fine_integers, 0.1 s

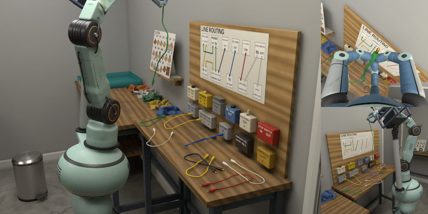R 344 117 725, 88 23 -41, 25 -97 0, 9, tips 0 -15 132, 8 7 130, -10 7 131. Base. Camera -287 -1497 714, 33 90 -29, 94 -35 -2
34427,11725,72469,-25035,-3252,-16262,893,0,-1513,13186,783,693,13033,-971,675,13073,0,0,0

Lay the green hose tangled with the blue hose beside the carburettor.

35572,11621,70683,-25367,-3142,-15882,0,0,-650,12639,578,-7,12724,-612,-15,12675,2,-1,-1
